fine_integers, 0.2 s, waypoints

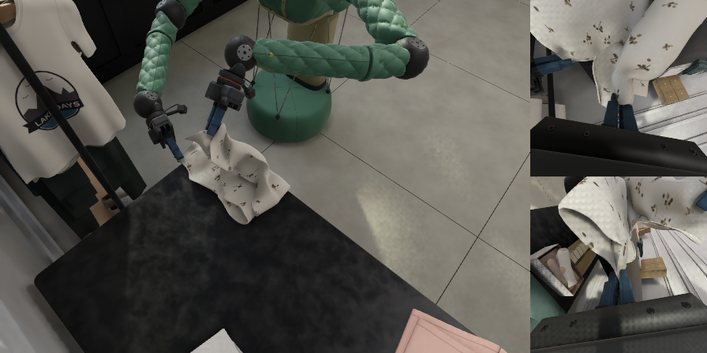R 1008 354 835, 23 95 -22, 5 21 98, 5. L 949 454 985, 77 17 -62, 14 89 43, 4. Camera 1302 955 1680, -41 -36 -84, -68 74 2
100768,35376,83463,2837,23265,18591,528,94910,45351,98526,4000,22345,4320,411

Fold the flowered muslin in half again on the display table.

100773,35300,83393,2845,23283,18513,0,94591,42288,94499,3750,22459,3975,79
